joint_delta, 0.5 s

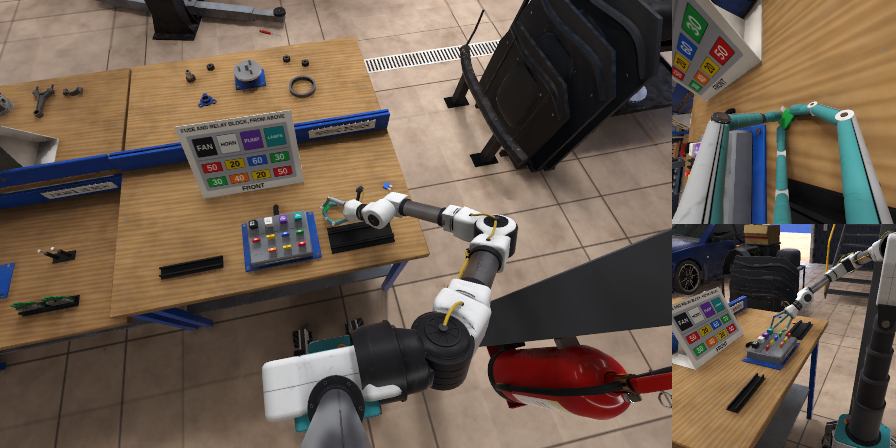R joints 59 49 -97 86 -97 9 -15, 609 -80 13, 53 56 -64, -45 -46 -77, 20, tips 0 -11 195, 19 5 198, -18 5 198. Torso joints 495. Base. Camera 35 -20 1137, 40 -7 -91, -18 -98 0

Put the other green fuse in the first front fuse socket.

R515516519533449532558485t500500500i485497496m515497496 B500500500
